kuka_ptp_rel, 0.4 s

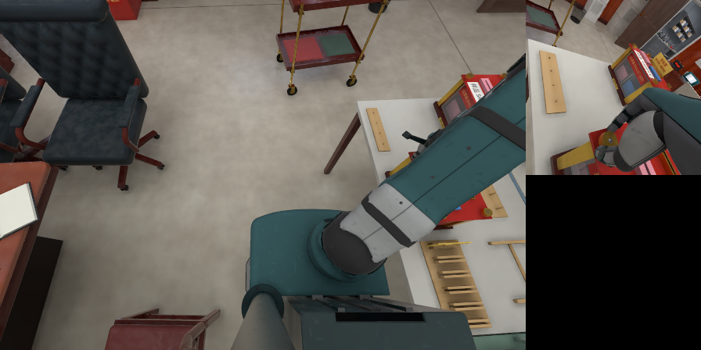R joints 50 36 122 -15 -2, 400 -383 1004, -1 -2 -100, 66 -75 0, 13, tips 16 27 124, 16 67 126, 7 44 70. Torso joints 788. Base. Head 0 66. Camera 0 173 1716, 41 0 -91, 0 -100 0

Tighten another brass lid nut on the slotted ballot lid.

PTP_REL {A1 -0.06, A2 -0.01, A3 0.01, A4 -0.01, A5 0.03}
GRIP(18.1)
SET_thumb({thumb_x -1.9, thumb_y 0.2, thumb_z 0.1})
SET_index({index_x 0.4, index_y -0.2, index_z 0.1})
SET_middle({middle_x 0.0, middle_y 0.0, middle_z 2.8})
